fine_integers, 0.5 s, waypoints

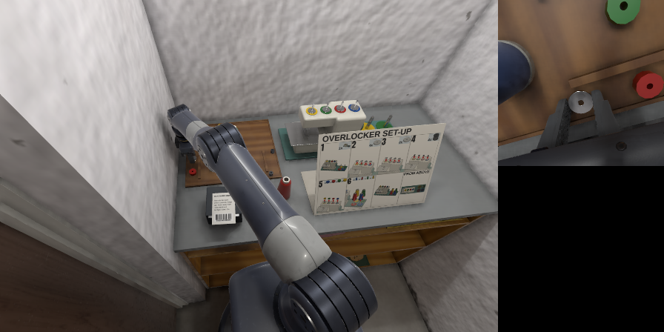R 663 298 20, 0 0 -100, -100 3 0, 29. Base. Head -7 54. Camera 14 145 817, 58 -8 -81, -13 -99 0
66348,29756,1996,21834,-22562,27,2881,0,0,0,-1269,9421

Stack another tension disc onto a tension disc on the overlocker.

65930,29238,4387,21724,-22671,-19,27,-1,-8,-1,-1261,9406
